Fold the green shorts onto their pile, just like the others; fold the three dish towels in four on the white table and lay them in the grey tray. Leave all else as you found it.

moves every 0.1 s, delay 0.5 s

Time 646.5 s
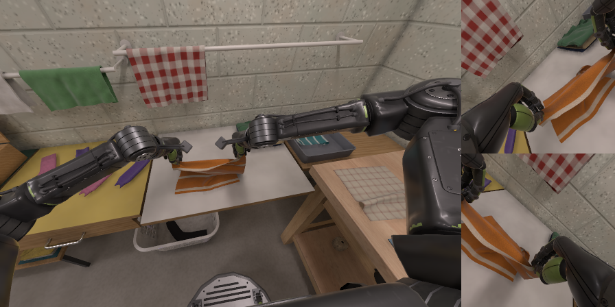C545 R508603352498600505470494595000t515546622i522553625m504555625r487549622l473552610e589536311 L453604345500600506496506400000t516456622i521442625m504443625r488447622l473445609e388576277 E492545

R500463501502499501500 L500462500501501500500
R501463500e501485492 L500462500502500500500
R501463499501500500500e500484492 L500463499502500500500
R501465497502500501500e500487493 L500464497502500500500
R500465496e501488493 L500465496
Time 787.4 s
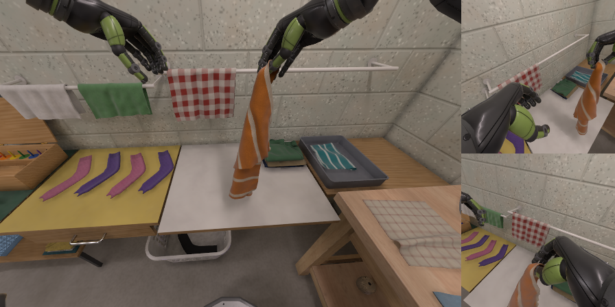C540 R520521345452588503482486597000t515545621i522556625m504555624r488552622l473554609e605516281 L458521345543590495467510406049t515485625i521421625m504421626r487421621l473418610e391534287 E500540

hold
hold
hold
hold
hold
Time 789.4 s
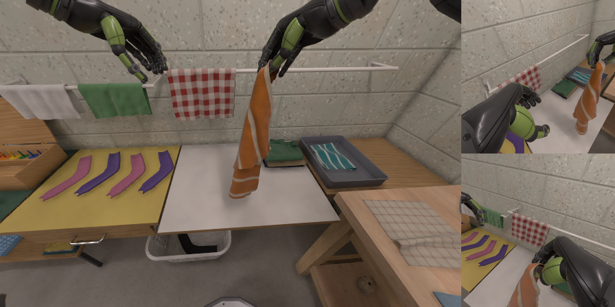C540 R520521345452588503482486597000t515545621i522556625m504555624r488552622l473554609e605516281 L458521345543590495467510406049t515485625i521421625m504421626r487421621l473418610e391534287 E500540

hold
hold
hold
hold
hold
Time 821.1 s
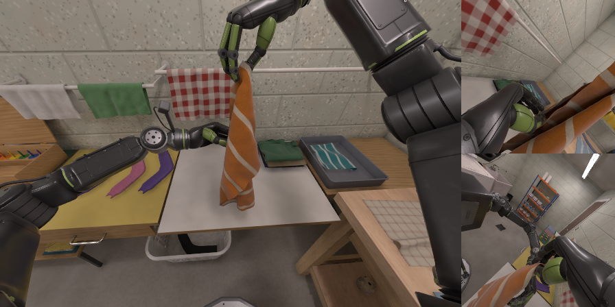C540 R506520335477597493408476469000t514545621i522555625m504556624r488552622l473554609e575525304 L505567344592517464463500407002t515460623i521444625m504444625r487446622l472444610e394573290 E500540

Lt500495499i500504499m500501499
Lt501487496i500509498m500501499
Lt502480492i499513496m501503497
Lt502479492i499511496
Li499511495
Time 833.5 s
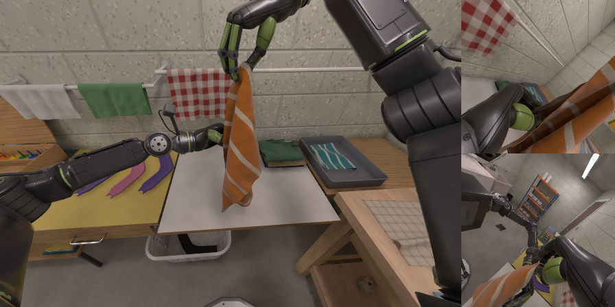C540 R506520335477597493408476469000t514545621i522555625m504556624r488552622l473554609e575525304 L508567343594517471470500405000t515462625i521448626m504451626r487452622l472451610e393567291 E500540

Lt503476490
hold
Li496512495
hold
hold
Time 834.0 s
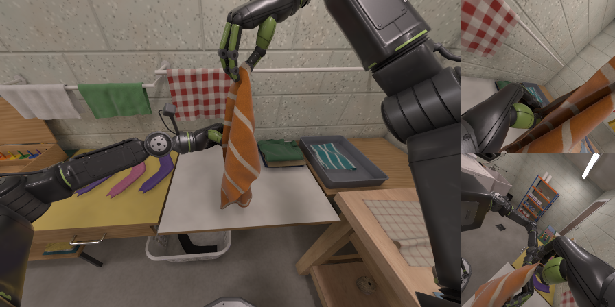C540 R506520335477597493408476469000t514545621i522555625m504556624r488552622l473554609e575525304 L508567343594517471470500405000t515461625i522449626m504451626r487453622l472451610e393567291 E500540

hold
hold
hold
hold
hold
hold
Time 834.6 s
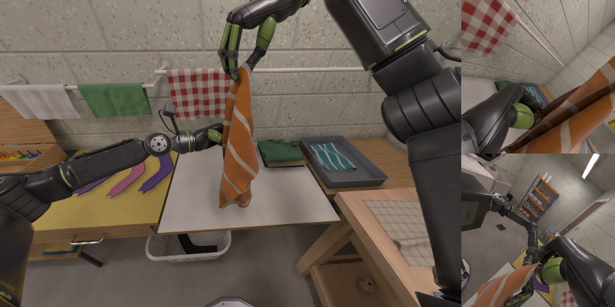C540 R506520335477597493408476469000t514545621i522555625m504556624r488552622l473554609e575525304 L508567343594517471470500405000t514459625i522450626m503451626r487453622l472451610e393567291 E500540

hold
hold
hold
hold
hold
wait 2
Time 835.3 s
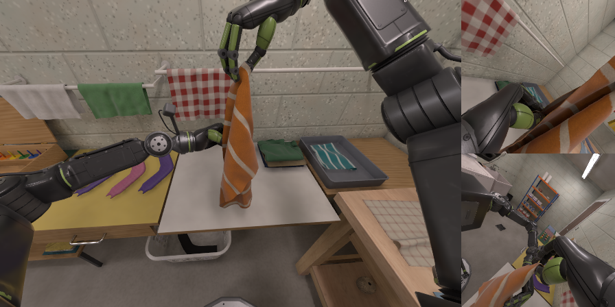C540 R506520335477597493408476469000t514545621i522555625m504556624r488552622l473554609e575525304 L508567343594517471470500405000t514459625i522450626m503451626r487453622l472451610e393567291 E500540

hold
hold
hold
hold
hold
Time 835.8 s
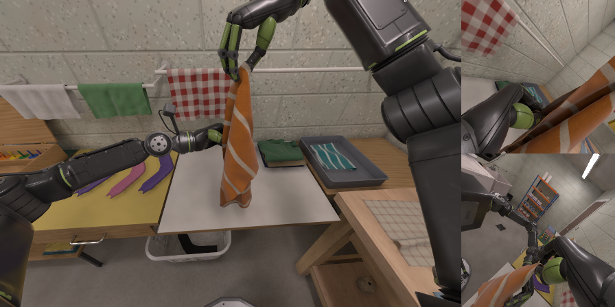C540 R506520335477597493408476469000t514545621i522555625m504556624r488552622l473554609e575525304 L508567343594517471470500405000t514459625i522450626m503451626r487453622l472451610e393567291 E500540

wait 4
R501499499501502502500 L499498500
R501499501502503505500 L498498502500499501500
R502500502503504507500 L498498503
R502500502503505507500 L498497503500499501500
R503500502503506507500e518508496 L498498503500498500500
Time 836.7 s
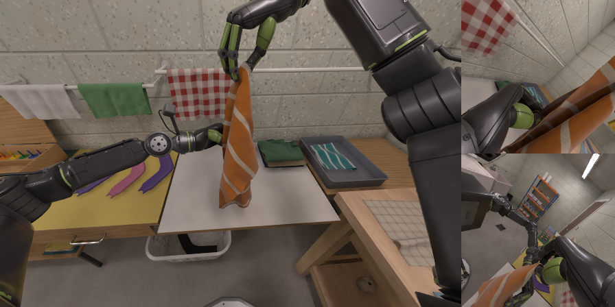C540 R506520335477597493408476469000t514545621i522555625m504556624r488552622l473554609e575525304 L508567343594517471470500405000t514459625i522450626m503451626r487453622l472451610e393567291 E500540

R502500502504506508500 L497498503
R502500502504506509500 L497497503500499501500
R502500502504507509500 L496497504500499501500
R502500503504507509500 L496497504500498501500
R501500503504507509500 L496497504
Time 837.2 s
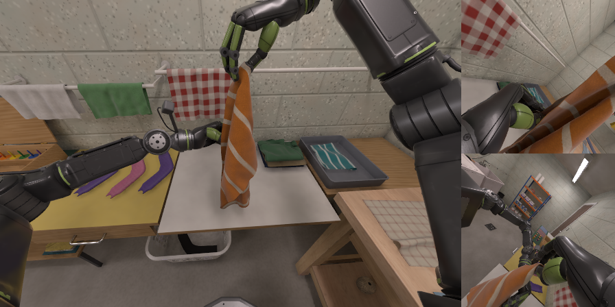C540 R506521336469595498408470473000t514545621i522555625m504556624r488552622l473554609e580528304 L507566344594518472471500404000t514459625i522450626m503451626r487453622l472451610e393567291 E500540

R501500503505507510500 L496496504501499501500
R502501503505507510500 L496498504500498501500
R502501503504508510500 L496497505500498501500
R502501503504508510500 L496497505500498501500
R501501503505507510500 L496497504
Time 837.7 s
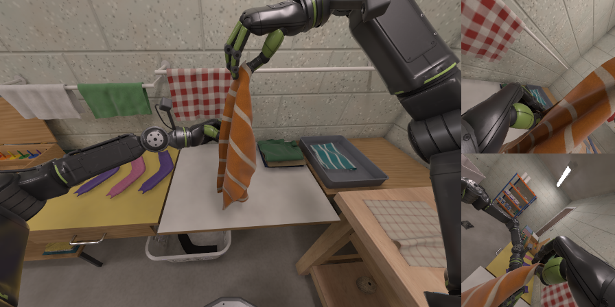C540 R506521339454588510412456483000t514545621i522555625m504556624r488552622l473554609e590534301 L505565348595519475474500403000t514459625i522450626m503451626r487453622l472451610e392565291 E500540

R501501503505507510500 L496497504501498501500
R501501503505508510500 L496497505e499495500
R501500503505508510500e512509492 L496496505
R501501503504507509500 L496497504500498501500
R500501503504507509500 L496497504
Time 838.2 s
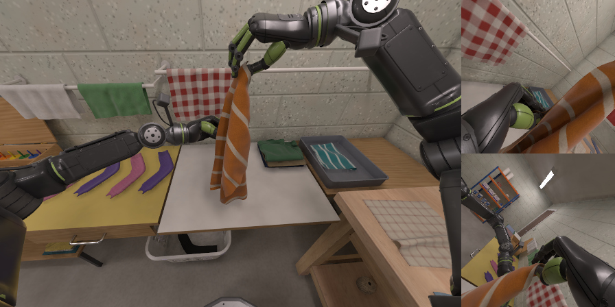C540 R506521342442578524419443490000t514545621i522555625m504556624r488552622l473554609e599542298 L503565351595521477477499403000t514459625i522450626m503451626r487453622l472451610e392564291 E500540

R500501503504507509500 L496497504
R500501503504507509500 L496498504500499501500
R501501503505506509500 L496498503500498501500
R500501503504506508500 L496497503
R500501503503506507500 L497497503501499500500
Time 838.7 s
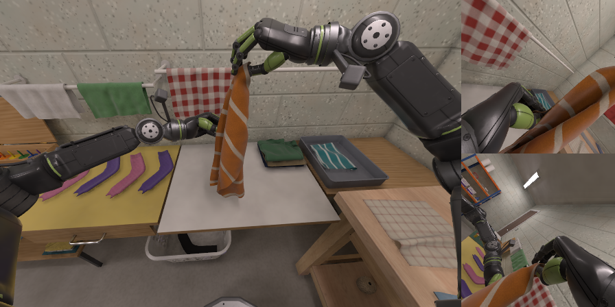C540 R506521345433563540430429495000t514545621i522555625m504556624r488552622l473554609e606548294 L500563354595523481480500402000t514459625i522450626m503451626r487453622l472451610e391561291 E500540

R500500502504506507500 L497497503501499501500
R500501501503505506500 L497498503500498501500
R500500500503504505500 L498498502
R499499499502502503500
R500499499
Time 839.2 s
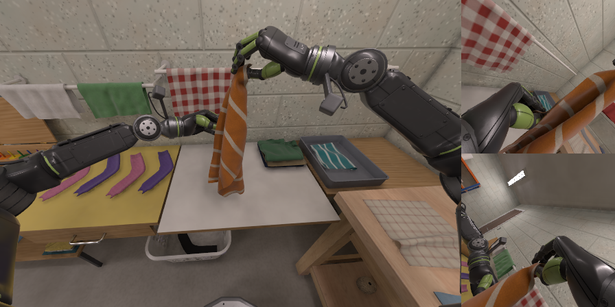C540 R506522348430549552442419498000t514545621i522555625m504556624r488552622l473554609e610552291 L498562357596523483482499402000t514459625i522450626m503451626r487453622l472451610e391560291 E500540

L500499499
hold
hold
hold
R498498497
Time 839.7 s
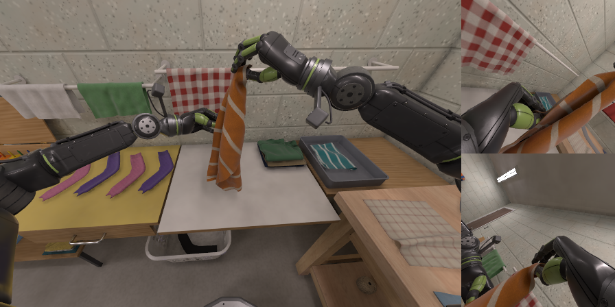C540 R506522349430540559449414497000t514545621i522555625m504556624r488552622l473554609e613550288 L497562359596524484484500401000t514459625i522450626m503451626r487453622l472451610e391560291 E500540

L499499498
hold
R499499498
hold
hold
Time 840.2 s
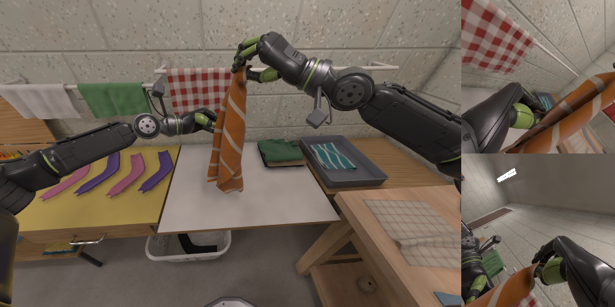C540 R506522349430540559449414497000t514545621i522555625m504556624r488552622l473554609e613551288 L497562359596524484484499401000t514459625i522450626m503451626r487453622l472451610e391560291 E500540

hold
hold
hold
hold
hold
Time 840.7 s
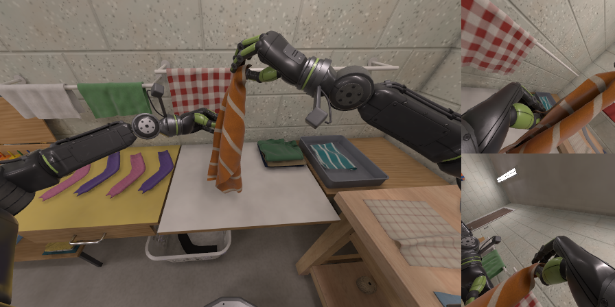C540 R506522349430540559449414497000t514545621i522555625m504556624r488552622l473554609e613550288 L497562359596524484484499401000t514459625i522450626m503451626r487453622l472451610e391560291 E500540

hold
hold
hold
hold
hold
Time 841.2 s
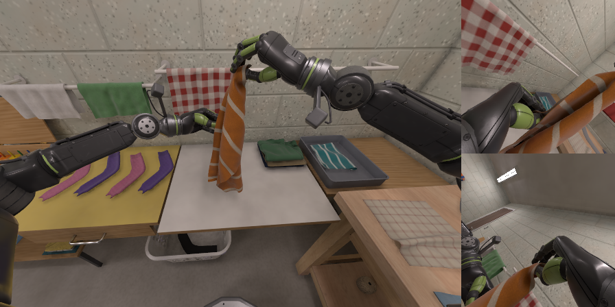C540 R506522349430540559449414497000t514545621i522555625m504556624r488552622l473554609e613550288 L497562359596524484484499401000t514459625i522450626m503451626r487453622l472451610e391560291 E500540

hold
hold
hold
hold
hold
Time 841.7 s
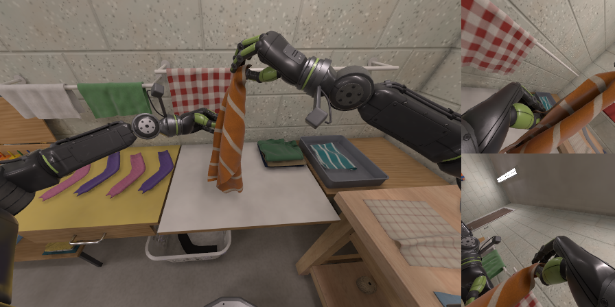C540 R506522349430540559449414497000t514545621i522555625m504556624r488552622l473554609e613550288 L497562359596524484484499401000t514459625i522450626m503451626r487453622l472451610e391560291 E500540

hold
hold
hold
hold
hold
R500501499500500507500 L500498498
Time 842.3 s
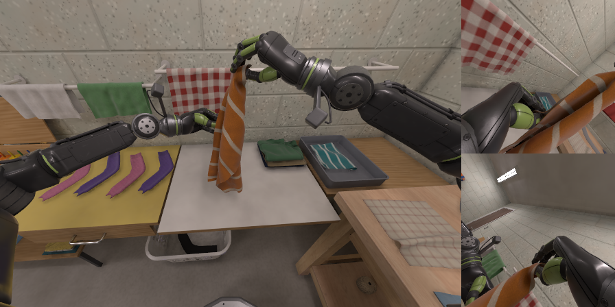C540 R506522349430540559449414497000t514545621i522555625m504556624r488552622l473554609e613550288 L497562359596524484484499401000t514459625i522450626m503451626r487453622l472451610e391560291 E500540

R501503499500499513500 L499498498
R501503499499498515500 L498498498500500501500
R501503499498498515500e498522502
R500503499497498515500 L498498498501500501500
R500503499497498515500
R500503498496497515500 L498498498500499501500
R500503498495497515500 L498498498500499501500
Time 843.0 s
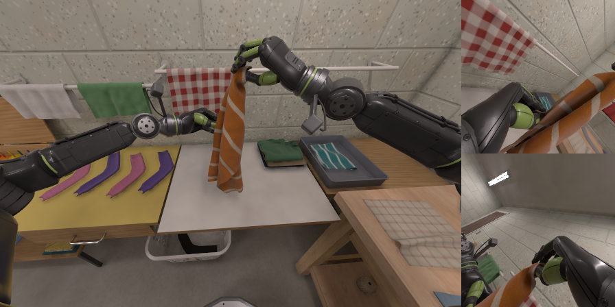C540 R506522349425531558460409497000t514545621i522555625m504556624r488552622l473554609e614551287 L496562358596524484484499401000t514459625i522450626m503451626r487453622l472451610e391560290 E500540

R500503499494497515500 L498497498501500501500
R500502500494496514500 L498498498
R501503500494495514500 L497498498500500501500
R501503500493495514500 L497498498
R501503499494493513500 L498498498500500502500
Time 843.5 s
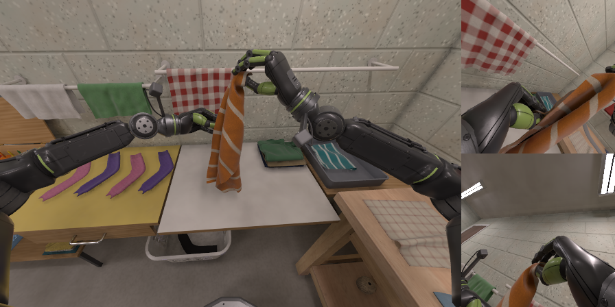C540 R506524349416513553487401502000t514545621i522555625m504555624r488552622l473554609e612562288 L495562358595526485485499401000t514459625i522450626m503451626r487453622l472451610e390559290 E500540

R501503500496491512500 L498498498
R501503500500488508500 L498498498501499501500
R501503500504486503500 L498498498501499501500
R502501500507487498500 L498497498
R501501499508489493500 L498498497500500502500
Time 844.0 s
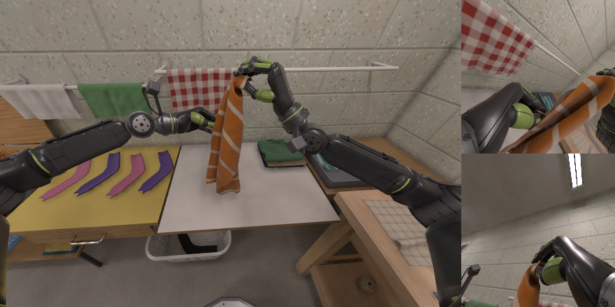C540 R506526350411496545512402514000t514545621i522555625m504555624r488552622l473554609e609571290 L494561358595528485485500401000t514459625i522450626m503451626r487453622l472451610e389558289 E500540

R502500499508491489500 L498498497
R502499499507493487500 L498498497
R502498498506494487500 L498497497500500501500
R501498498505495486500 L498497498
R501498497505497485500 L497497498501499501500
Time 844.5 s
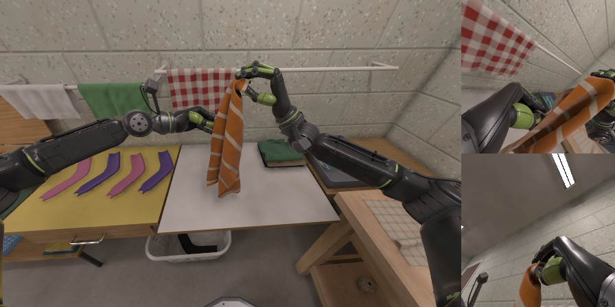C540 R507527350404488525515402513000t514545621i522555625m504555624r488552622l473554609e607571292 L493561357594530486485500401000t514459625i522450626m503451626r487453622l472451610e388556288 E500540

R501498497506498485500 L497498498501499502500
R501498497506499486500 L498498498
R501498496507500487500 L498499498500500501500
R501498497508501488500 L497498498500500501500
R500498496509502488500
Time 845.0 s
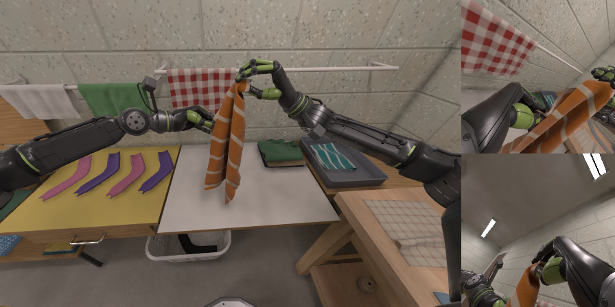C540 R507528349401510513490400502000t514545621i522555625m504555624r488552622l473554609e608556293 L491561357594532486486500401000t514459625i522450626m503451626r487453622l472451610e387555287 E500540

R500498496510502489500 L498498498501500501500
R500498496512502489500 L498498498
R500498496512502490500 L498498498500500501500
R500498495512502490500 L499498498500499501500
R500499496512501490500e498484496 L499498498500499501500
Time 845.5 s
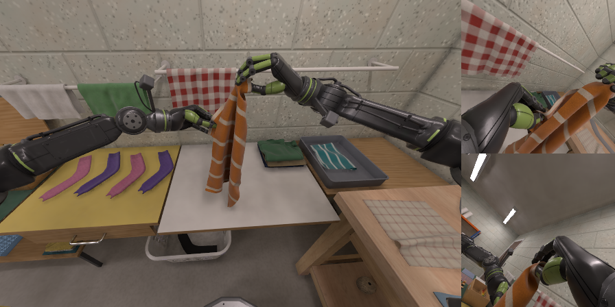C540 R508529348406532515466406489000t514545621i522555625m504555624r488552622l473554609e609544291 L490560356593535487486500401000t514459625i522450626m503451626r487453622l472451610e386554286 E500540

R500498496513500491500e497484497 L499498498500500501500
R500499496512500491500 L498499498
R500499497510500492500 L498499498500500501500
hold
R500499498502500499500
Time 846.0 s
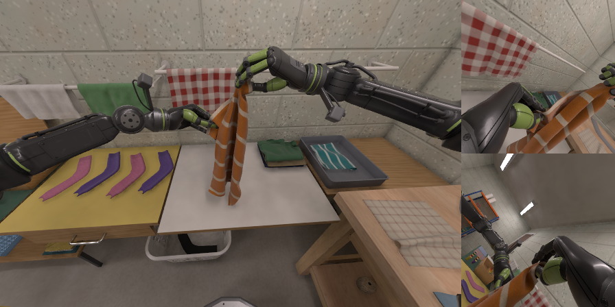C540 R508529347415545527448419472000t514546621i522555625m504556624r488552622l473554609e609536288 L489560356592536488487500401000t514459625i522450626m503451626r487453622l472451610e386553285 E500540

hold
hold
hold
hold
hold
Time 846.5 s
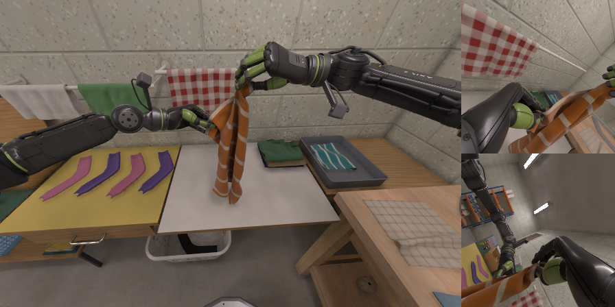C540 R508529347421550535439431460000t514546621i522555625m504556624r488552622l473554609e609530287 L488560356592537488487500401000t514459625i522450626m503451626r487453622l472451610e386553285 E500540

hold
hold
hold
hold
hold
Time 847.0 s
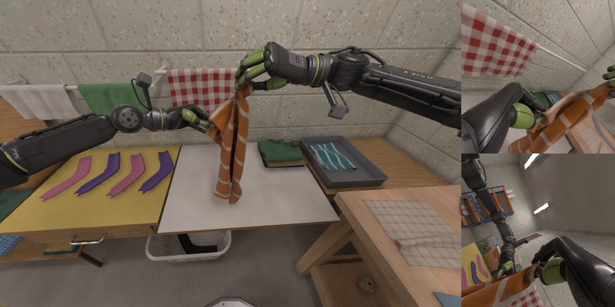C540 R508529347421550535439431460000t514546621i522555625m504556624r488552622l473554609e609530286 L488560356592538488487500401000t514459625i522450626m503451626r487453622l472451610e385553285 E500540

hold
hold
hold
hold
hold
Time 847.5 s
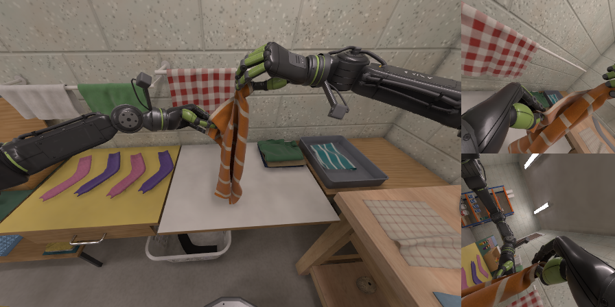C540 R508529347421550535439431460000t514546621i522555625m504556624r488552622l473554609e609530286 L488560356592537488487500401000t514459625i522450626m503451626r487453622l472451610e385553285 E500540

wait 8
R501498498505500495500 L500498498501500501500
R501498497511500490500
R500498496513499488500 L500498497501500501500
R500499495512499488500 L499498496501500502500
R500499496512499489500
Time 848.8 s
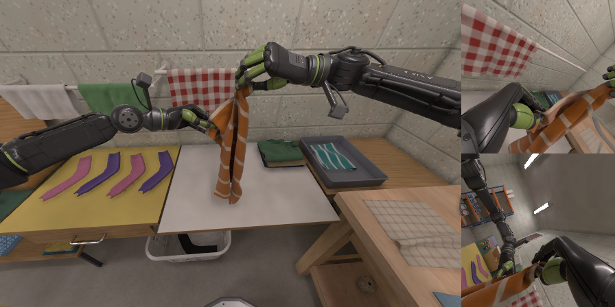C540 R508529347421550535439431460000t514546621i522555625m504556624r488552622l473554609e609530286 L488560356592537488487500401000t514459625i522450626m503451626r487453622l472451610e385553285 E500540

R500499496512499489500 L499498497500500502500
R500499497511498488500 L499498497500500502500
R500498497511498487500 L499498497501500503500
R500499497510498488500 L498499497
R500499496510498488500 L498498497501500502500
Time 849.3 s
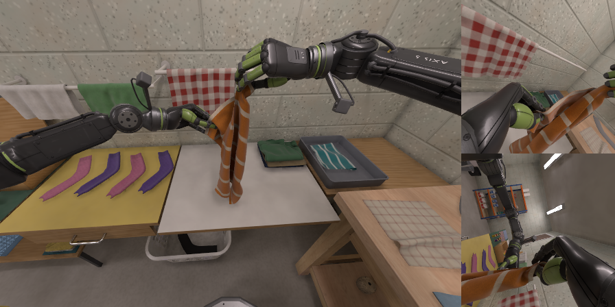C540 R508529346427554542431447450000t514546621i522555625m504556624r488552622l473554609e607524285 L488560355591539488487501401000t514459625i522450626m503451626r487453622l472451610e385552285 E500540

R500499496510498488500 L499498497501500503500
R501499496510498487500 L499498497
R501499496509498486500 L499498496500501503500
R500499497508498486500 L499498497501501503500
R500500497508497487500 L499497497501500503500
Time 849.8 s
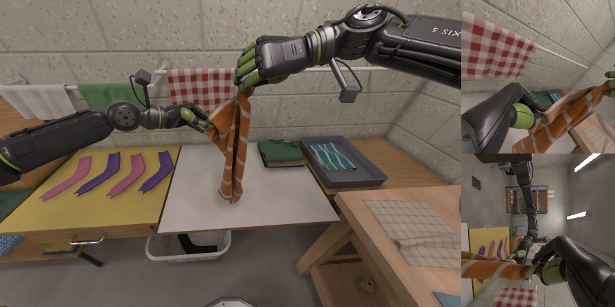C540 R509529345440559553424477439000t514546621i522555625m504556624r488552622l473554609e604516282 L487559354590543489487501401000t514459625i522450626m503451626r487453622l472451610e385551284 E500540

R501500497508496488500 L498498497501500503500
R501499497508495489500 L498498497501500503500
R501499497509494490500 L498498497501500503500
R501500497509493490500e491491498 L498497498501500503500
R502500497509492489500 L498497498501500503500
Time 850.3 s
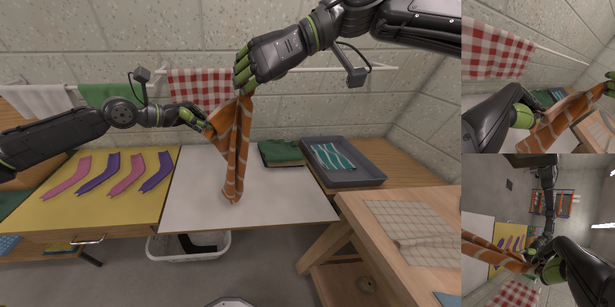C540 R509530345451562561424504435000t513546621i522555625m504556624r488552622l473554609e599508280 L486559353587547488486502401000t514459625i522450626m503451626r487453622l472451610e384549284 E500540

R501500498509491490500 L498497497501500503500
R501500498508492492500 L498497497501500503500
R502500498508492492500 L498497498501500503500
R502499498508491492500 L498496498501500503500
R502500498507491492500 L498496497501500503500
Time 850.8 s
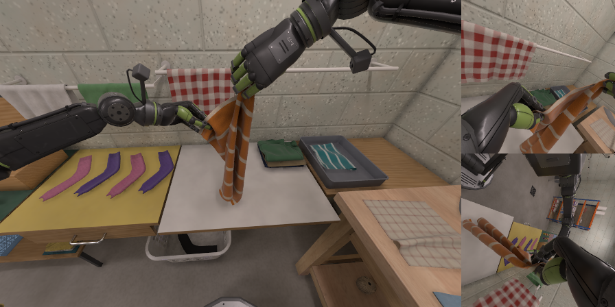C540 R510530344459562567436532431000t513546621i522555624m504556624r488552622l473554609e595503278 L485559353585552489486503401000t514459625i522450626m503451626r487453622l472451610e384548283 E500540

R502500498507491492500 L498496497501500503500
R502500498507490492500 L497497497501500504500
R502499498507490492500 L497497497501501504500
R502500498507490493500 L498496497501501503500e501492499
R502499498507490493500 L498495497501500503500e500493498
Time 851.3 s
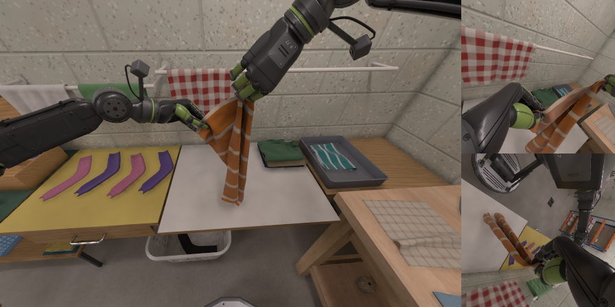C540 R510530344458558570452551429000t513546621i522555624m504556624r488552622l473554609e592501278 L483558352582557490486503401000t514459625i522450626m503451626r487453622l472451610e384546282 E500540

R502500498506490493500 L498496497502500504500
R502499498506490493500 L498496497501500504500
R502500499506489492500 L498496497501500504500
R503500499507488491500 L498496497501500504500
R503500499507488492500e496497500 L498496497501500503500
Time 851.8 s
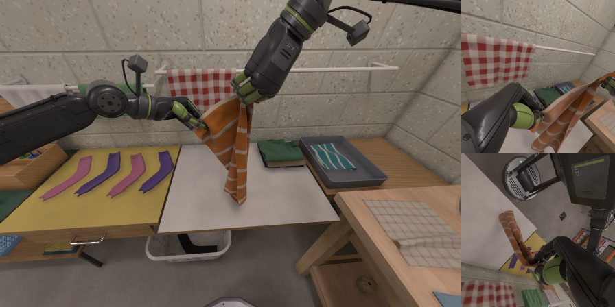C540 R511531343453555569476567430000t513546621i522555624m504556624r488552622l473554609e590500279 L481557351578562490485504401000t514459625i522450626m503451626r487453622l472451610e384543281 E500540

R502499498506488493500 L498495496501500503500
R502499498506488493500 L498495496502500504500
R503500498506488493500 L498495497502500504500
R503500499505488493500 L498496497501500504500
R503500499505489493500 L499495497501500504500
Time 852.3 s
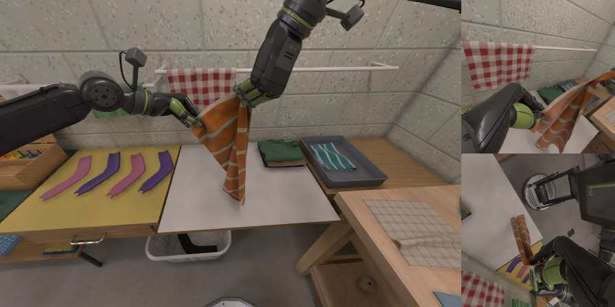C540 R511531343447554565500577436000t513546621i522555624m504556624r488552622l473554609e588499279 L480555350573568492484505401000t514459624i522450626m503451626r487453622l472451610e384541281 E500540

R502499499505489493500 L499495497501500504500
R502499499504488494500 L498495496501500504500
R503499499504488494500 L498495496501500503500
R503499499504489494500 L498495497501500503500
R502499499503493496500 L499496498
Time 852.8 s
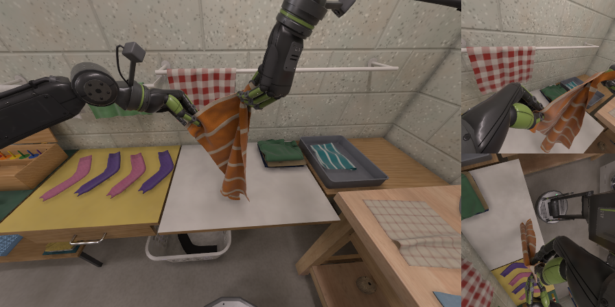C540 R512531343441555559522582447000t513546621i522555624m504556624r488552622l473554609e587499280 L478554350569572494484507401000t514459624i522450626m503451626r487453622l472451610e383539280 E500540

hold
hold
hold
hold
R502499499 L502499498
